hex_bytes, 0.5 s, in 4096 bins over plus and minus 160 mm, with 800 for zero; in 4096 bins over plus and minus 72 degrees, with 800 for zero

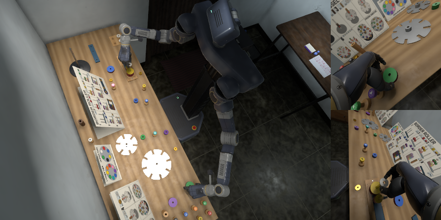R -95 1249 802, 17 99 -3, -20 0 -98, 15, tips 15 26 124, 16 67 125, 7 44 68, -10 42 60, -22 40 54. L 337 1349 -3, -4 98 17, 97 0 24, 43, tips 15 -7 124, 15 -86 125, 6 -43 74, -10 -40 66, -21 -39 59. Base. Camera 1393, 12 93 35, 99 -13 0

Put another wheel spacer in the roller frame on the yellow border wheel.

7EC7FA887800800800FE88008008008008008008008008008008008008008008008008008008008008008E5800800800800800800800800800800800800800800800800800800
